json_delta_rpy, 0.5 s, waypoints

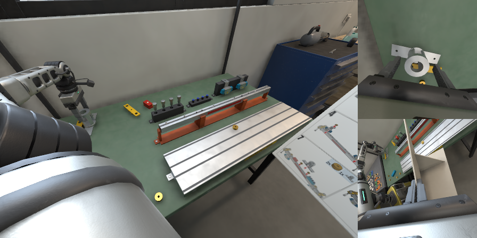R 508 -234 384, -8 70 -71, 77 -42 -49, 3. L 159 734 80, -1 -3 -100, -54 -84 3, 84. Base. Head 43 43. Camera 101 56 508, 54 50 -68, 68 -73 0

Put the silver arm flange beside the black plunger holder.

{"right": {"position": {"x": -0.5, "y": 0.2, "z": 0.9}, "rotation": {"roll": 0.1, "pitch": 0.2, "yaw": 0.0}, "grip": 0.00}, "left": {"rotation": {"roll": 0.1, "pitch": 0.0, "yaw": 0.0}, "grip": 0.43}, "base": {"forward": 0.0, "left": 0.1, "turn_left": 0.0}}
